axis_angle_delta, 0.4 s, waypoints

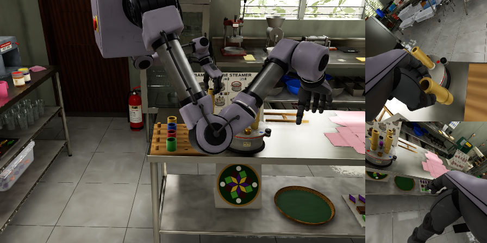R 480 -310 413, 0 0 -100, 82 57 0, 96, tips 15 -12 123, 26 105 124, 5 106 125, -16 106 122, -40 102 103. L 471 370 257, -1 0 -100, -41 91 0, 29, tips 15 -24 124, 22 -69 126, 5 -68 125, -12 -43 56, -28 -41 50. Base. Camera -158 -1032 806, 29 86 -43, 95 -32 0

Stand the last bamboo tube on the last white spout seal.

right position: 0.0 0.0 0.0; rotation: 0.41 -0.21 -0.89 0.5; thumb: 0.0 0.0 0.0; index: 0.0 0.0 0.0; ring: 0.0 0.0 0.0
left position: 7.6 -5.7 2.0; rotation: 0.31 -0.20 0.93 0.4; gripper: 1.4; thumb: 0.1 -1.1 -0.2; index: 0.0 0.5 -0.1; middle: 0.0 0.3 -0.1; ring: 0.0 0.0 0.0; little: 0.0 0.0 0.0
base: 0.0 0.0 0.0
